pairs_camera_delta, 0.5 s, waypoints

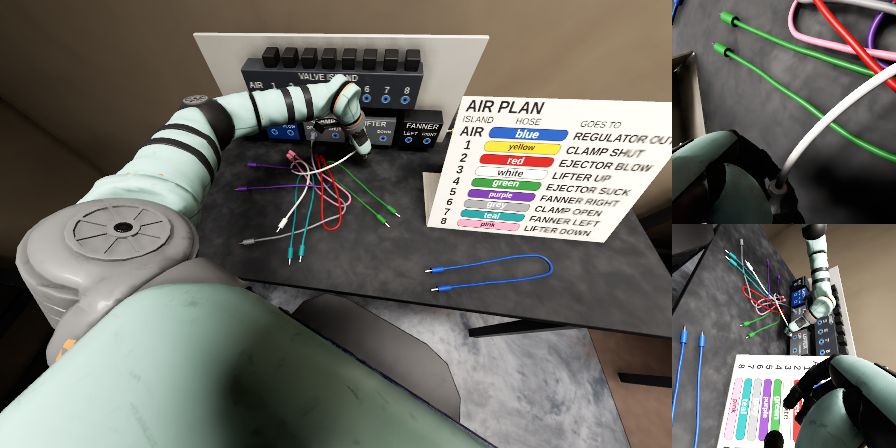R 407 45 234, 28 24 93, -72 -59 37, 13, tips 14 22 90, 14 58 91, 5 36 62. L 72 -228 691, 4 -14 99, -64 -76 -8, 0, tips 15 -34 91, 16 -42 92, 5 -35 57. Base. Head 30 56. Camera 536, -5 -49 -87

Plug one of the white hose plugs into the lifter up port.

R: position x=+1 y=+0 z=+0 grip=-1 thumb thumb_x=+0 thumb_y=+0 thumb_z=+0 index index_x=+0 index_y=+0 index_z=+0 middle middle_x=+0 middle_y=+0 middle_z=+0 | L: position x=-3 y=-2 z=+3 rotation rx=+2.9 ry=-7.9 rz=-17.6 thumb thumb_x=+1 thumb_y=-10 thumb_z=-6 index index_x=+1 index_y=+8 index_z=-6 middle middle_x=+1 middle_y=+1 middle_z=+2 | base forward=+0 left=+0 turn_left=+0.0
